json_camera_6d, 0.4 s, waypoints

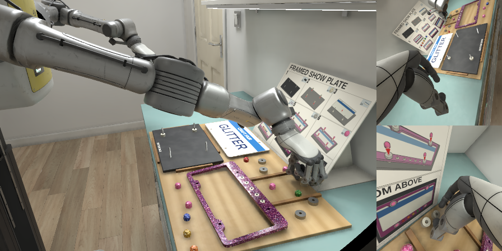R 320 154 807, 7 92 38, 60 27 -75, 14, tips 16 29 122, 17 72 124, 7 47 81, -11 43 71. L -176 -204 1254, 7 92 39, -84 -16 52, 14, tips 16 -29 122, 18 -72 123, 7 -47 80, -11 -43 72. Base. Camera 500, -7 -92 -39
{"right": {"position": [0.320, 0.154, 0.807], "rotation": [0.794, -0.282, 0.538, 0.604, 0.267, -0.751], "gripper": 0.014, "thumb": [0.016, 0.029, 0.122], "index": [0.017, 0.072, 0.124], "middle": [0.007, 0.047, 0.081], "ring": [-0.011, 0.043, 0.071]}, "left": {"position": [-0.176, -0.204, 1.254], "rotation": [-0.538, 0.361, -0.762, -0.840, -0.159, 0.518], "gripper": 0.014, "thumb": [0.016, -0.029, 0.122], "index": [0.018, -0.072, 0.123], "middle": [0.007, -0.047, 0.080], "ring": [-0.011, -0.043, 0.072]}, "base": [0.000, 0.000, 0.000]}

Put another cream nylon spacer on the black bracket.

{"right": {"position": [0.321, 0.165, 0.811], "rotation": [0.794, -0.283, 0.538, 0.604, 0.265, -0.752], "gripper": 0.014, "thumb": [0.016, 0.030, 0.122], "index": [0.017, 0.072, 0.124], "middle": [0.007, 0.047, 0.081], "ring": [-0.011, 0.043, 0.071]}, "left": {"position": [-0.176, -0.204, 1.254], "rotation": [-0.538, 0.361, -0.762, -0.840, -0.159, 0.518], "gripper": 0.015, "thumb": [0.016, -0.029, 0.122], "index": [0.018, -0.072, 0.123], "middle": [0.006, -0.047, 0.081], "ring": [-0.011, -0.043, 0.072]}, "base": [0.000, 0.000, 0.000]}
